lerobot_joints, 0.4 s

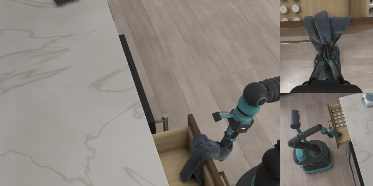R joints -10 -35 115 -4 78 10, 308 29 134, 38 0 -93, 0 -100 0, 3. Torso joints 155. Camera 730 929 1347, -11 -71 -69, -97 23 -8
{"j1.pos": -10.3, "j2.pos": -35.3, "j3.pos": 115.0, "j4.pos": -3.9, "j5.pos": 78.5, "j6.pos": 10.5, "grip.pos": 3, "t1.pos": 154.7}

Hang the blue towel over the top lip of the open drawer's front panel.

{"j1.pos": -8.9, "j2.pos": -34.4, "j3.pos": 122.9, "j4.pos": -3.5, "j5.pos": 69.7, "j6.pos": 9.6, "grip.pos": 1, "t1.pos": 154.7}
